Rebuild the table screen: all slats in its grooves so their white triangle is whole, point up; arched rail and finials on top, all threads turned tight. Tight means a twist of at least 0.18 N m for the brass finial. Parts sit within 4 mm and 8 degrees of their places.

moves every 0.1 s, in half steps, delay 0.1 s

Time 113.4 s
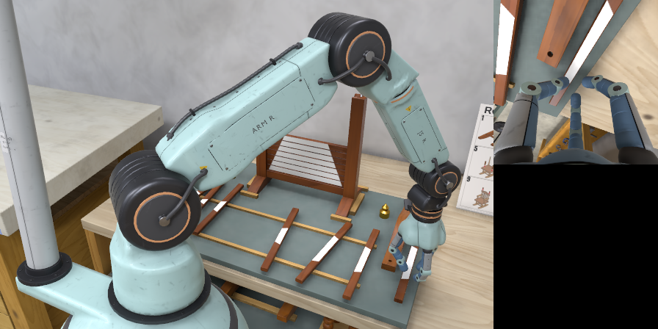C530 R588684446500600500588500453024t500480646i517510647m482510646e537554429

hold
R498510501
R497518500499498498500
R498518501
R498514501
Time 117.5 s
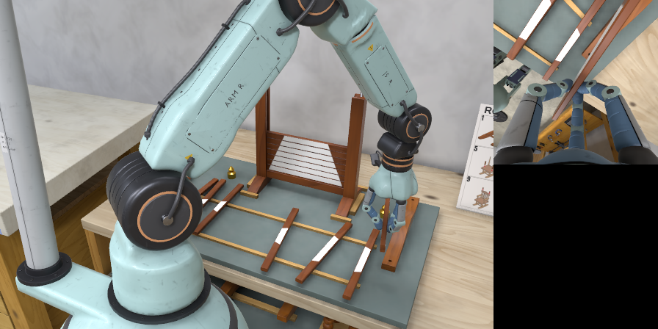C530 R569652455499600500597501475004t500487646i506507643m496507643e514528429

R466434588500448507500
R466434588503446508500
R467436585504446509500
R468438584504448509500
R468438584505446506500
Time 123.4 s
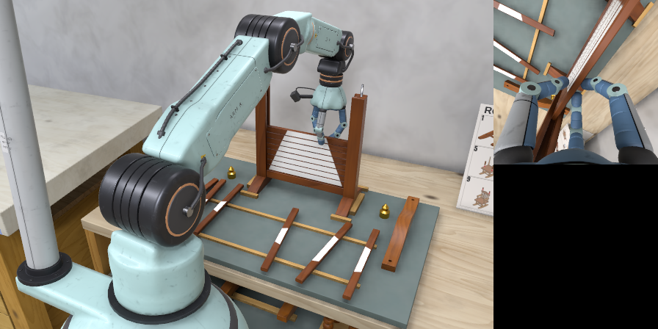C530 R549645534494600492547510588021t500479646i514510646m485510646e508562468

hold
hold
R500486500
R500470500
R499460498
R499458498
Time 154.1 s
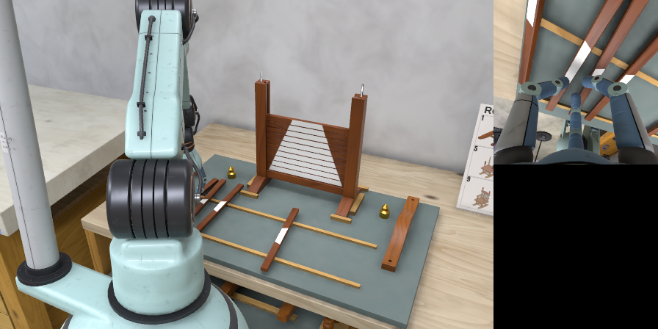C530 R454682522500600500584500446024t500480646i518510647m483510646e461547474

hold
R501500502
hold
hold
R500502500
R500510500
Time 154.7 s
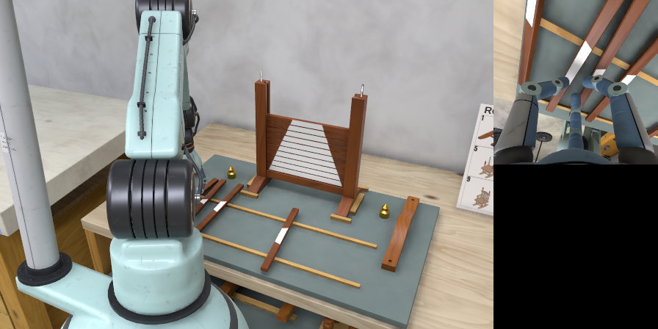C530 R454682522500600500584500446024t500480646i518510647m483510646e461548474

R499518498
R499518498
R500514500
R500508500
R498504501t500499501
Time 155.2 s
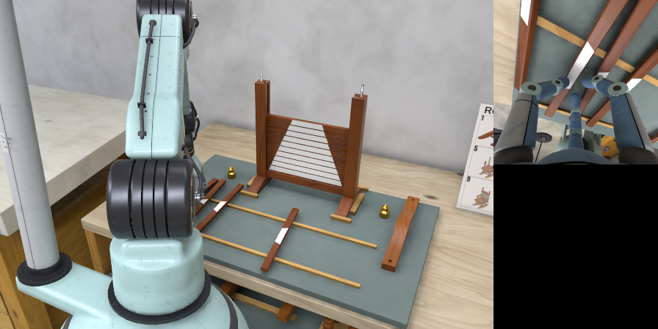C530 R453685522500600501584500446024t500480646i518510647m483510646e461550476

R495504504
R492506506
R490508507t500498501
R490508507t500498501
R489508506t500498501
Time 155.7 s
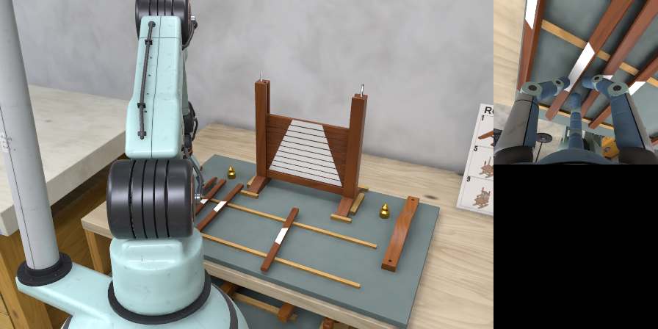C530 R452686523500600501584501446024t500480646i518510647m483510646e460551476

R489506506
R492504506
R495502504t500501500
R497500502
hold
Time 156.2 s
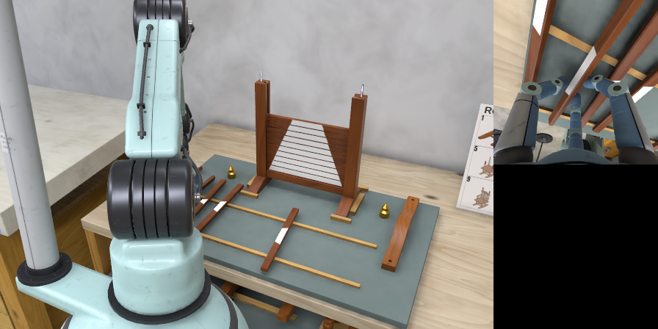C530 R450687525500600500584500446025t500479647i518510647m483510646e458553477

Rt500506499i496498500m504498500
hold
Rt500506500i495498500m504498500
Rt500502500i495497500m504497500
Rt500499500i499499500m504497500
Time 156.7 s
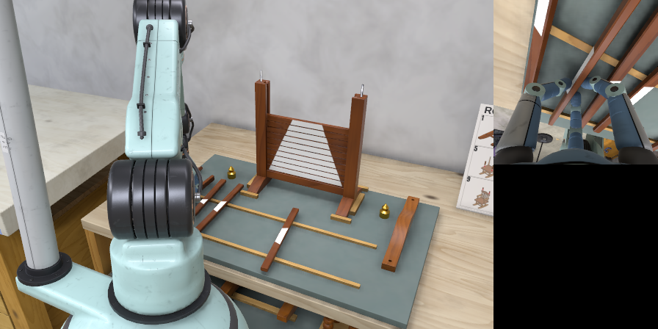C530 R449687525500600500584500446016t500484647i514508647m486509647e458553477

Rm505497499
Rt500508497i492495496m507495496
Rt500521490i477486485m521487485
Rt500530481i467480471m530481472
Rt500532478i470479471m529480471
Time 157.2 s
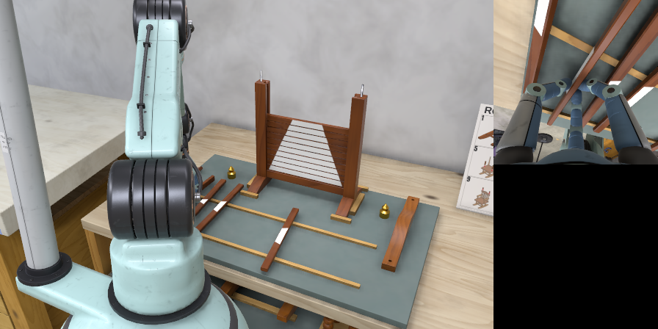C530 R449687525500600500584500446006t500486647i507506645m494507644e458553477

Ri472480472
Rt500532478m529481472
Ri473479473
hold
hold
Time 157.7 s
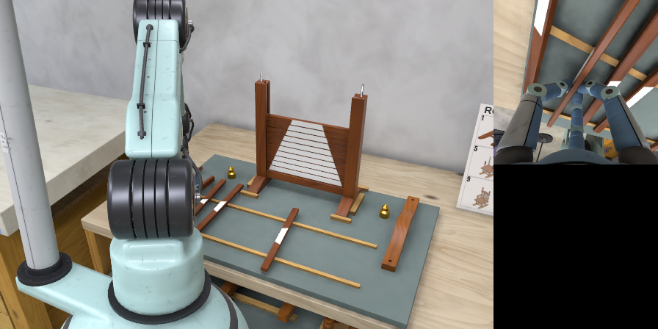C530 R449687525500600500584500446003t500487646i505506644m495506643e458553477

R504478499
R514454499500498500500
R540430500500486503500
R564414502500474503500i474478473
R580412500501464504500
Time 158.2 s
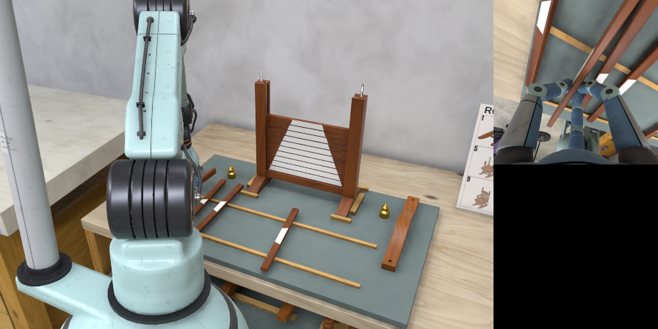C530 R454678525499600501587501450003t500487646i505506644m495506643e461546473

R587416499499456506500
R590420500499452506500
R588422501501450504500t499531478i474477474
R587422502504448505500
R586424501504446505500
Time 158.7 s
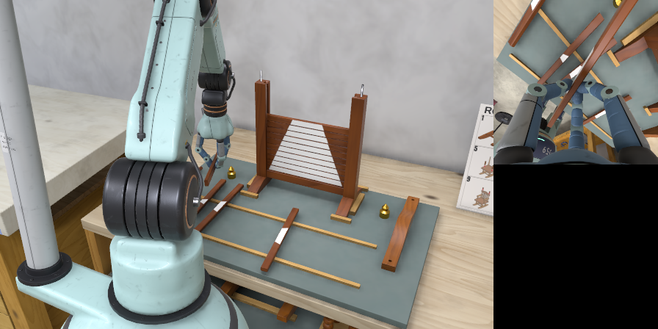C530 R477655525494600500599506489003t500487646i505506644m495506643e474533462

R586424501504444505500
R583426500504444505500
R583426500504444505500t499532478i475476474
R583426500505446506500
R586426501505448506500t499532477
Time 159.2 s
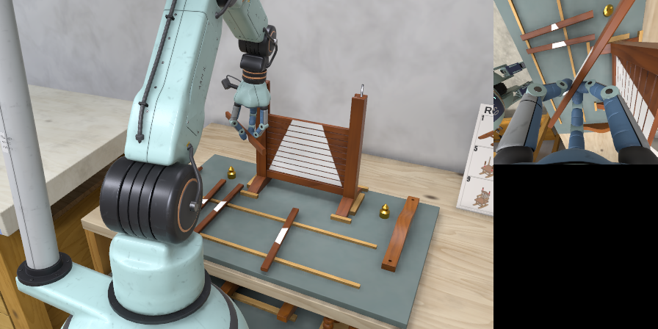C530 R500634525489599500591510540003t500487646i506505644m496506643e484528454

R588424501506448505500
R587422502506450505500
R587422499506452505500
R586426501506458505500
R578434504505466504500t499532477i476476475
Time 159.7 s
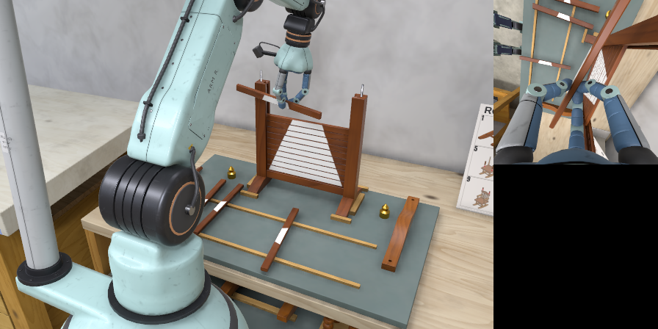C530 R524612525484599500561510578003t500487646i506505644m496506643e494530451

R560452510504478502500t499532477
R536474515501490502500t499532477
R516490511500496500500t499532477
Rt499532476i476476475
Rt498532476
